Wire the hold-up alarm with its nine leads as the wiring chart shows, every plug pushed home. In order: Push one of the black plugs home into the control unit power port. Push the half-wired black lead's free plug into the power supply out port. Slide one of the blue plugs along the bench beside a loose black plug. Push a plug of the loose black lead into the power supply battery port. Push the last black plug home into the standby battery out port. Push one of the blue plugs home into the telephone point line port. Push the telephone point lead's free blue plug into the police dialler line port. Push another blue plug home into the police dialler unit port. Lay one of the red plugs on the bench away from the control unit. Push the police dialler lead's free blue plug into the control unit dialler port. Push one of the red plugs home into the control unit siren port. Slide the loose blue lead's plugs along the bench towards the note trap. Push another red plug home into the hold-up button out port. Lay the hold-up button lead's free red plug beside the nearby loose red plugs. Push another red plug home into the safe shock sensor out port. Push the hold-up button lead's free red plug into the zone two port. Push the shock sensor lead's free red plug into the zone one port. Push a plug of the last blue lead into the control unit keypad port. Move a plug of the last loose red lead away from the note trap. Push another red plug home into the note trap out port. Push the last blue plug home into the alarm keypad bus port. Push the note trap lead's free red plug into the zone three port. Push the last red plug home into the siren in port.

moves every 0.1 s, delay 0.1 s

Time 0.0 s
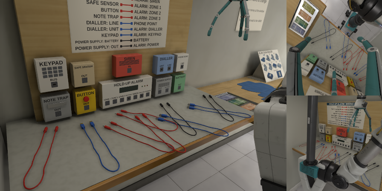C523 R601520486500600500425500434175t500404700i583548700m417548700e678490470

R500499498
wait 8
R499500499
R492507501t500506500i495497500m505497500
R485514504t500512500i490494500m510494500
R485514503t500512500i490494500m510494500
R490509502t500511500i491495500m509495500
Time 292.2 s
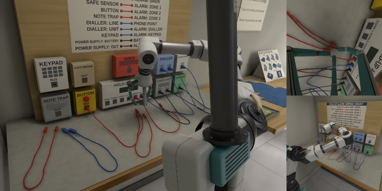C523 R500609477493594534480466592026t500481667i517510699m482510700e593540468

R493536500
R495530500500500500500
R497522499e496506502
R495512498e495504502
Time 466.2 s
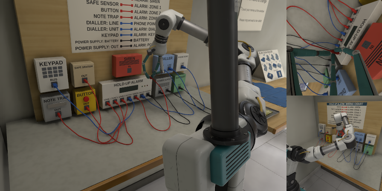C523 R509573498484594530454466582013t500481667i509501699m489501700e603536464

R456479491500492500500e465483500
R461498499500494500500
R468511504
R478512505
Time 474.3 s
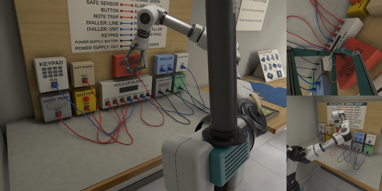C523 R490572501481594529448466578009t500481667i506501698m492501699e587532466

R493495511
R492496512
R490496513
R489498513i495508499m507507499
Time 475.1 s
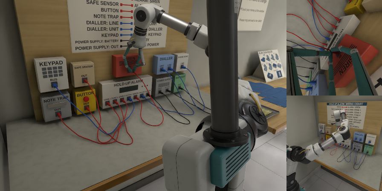C523 R487571506482594528448467578019t500481667i506488694m493487695e582531465

R496498507
hold
R495498505
R496499503
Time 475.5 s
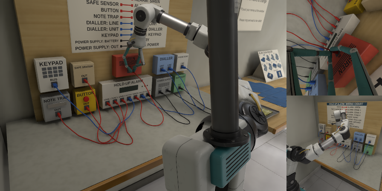C523 R487571507482594528447467578022t500481667i507485694m493485694e582531466

R501500497
R506501490
R510501486
R511501484
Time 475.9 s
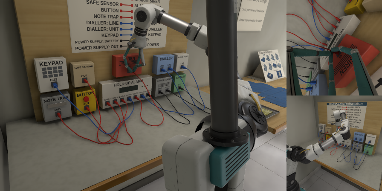C523 R488571504481594528448466578012t500481667i506494696m493494697e585531466

R508501487i494503499m507503499
R506500490i493498497m506498498
R503499493i493498497m506497497
Ri494500498m506499498
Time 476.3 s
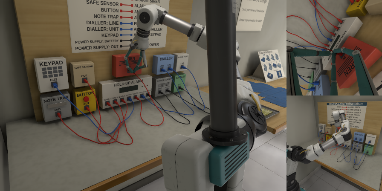C523 R490572502481594529448465578007t500481667i505499696m495500697e588532465

Ri497507500m504506500
Rm504507500
Ri497506500m505506500
Ri496505500m506504499
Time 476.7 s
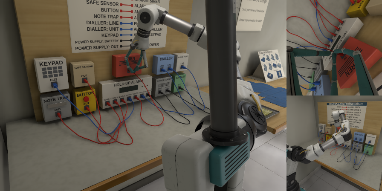C523 R491571501481594529448466578008t500481667i505503697m495504698e588532465

Ri506503499m495503499
Rm494502499
Ri506502499m494501499
Ri508504501m491504501
Ri505504503m494503502
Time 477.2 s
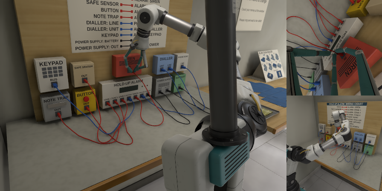C523 R491572501481594529448466578016t500481667i511505696m489505697e588532465

Ri503503503m496503502
Rm500501501
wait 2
Ri500500501
hold
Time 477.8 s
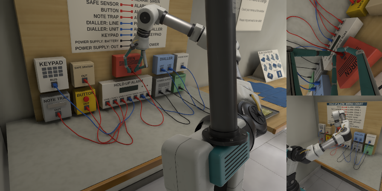C523 R491572501481594529448466578024t500481667i516509700m485509699e588532465

hold
R505487491
R512477481
R523471465
R533473452e528493492
R538478444e532494491
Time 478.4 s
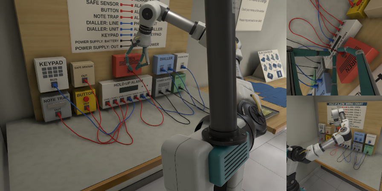C523 R495565495481594529448465578024t500481667i515509700m485509699e593529463

R540482442e534497491
R537485446e529499492
R533487453e524500493
R527489462
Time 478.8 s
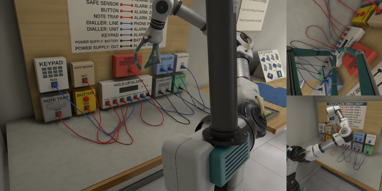C523 R506560477481594530448465578024t500481667i515509700m485509699e603528460

R521491469
R513494480
R507497489
hold
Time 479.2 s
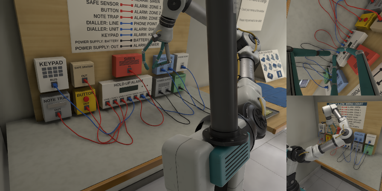C523 R513557468481594529448465578024t500481667i515509700m485509699e606528459

hold
hold
hold
hold
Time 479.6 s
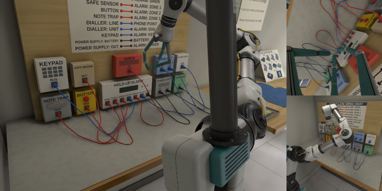C523 R513557468481594529448466578024t500481667i515509700m485509699e606528459

hold
hold
hold
hold
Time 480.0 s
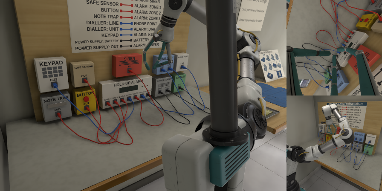C523 R513557468481594529448466578024t500481667i515509700m485509699e606528459

done
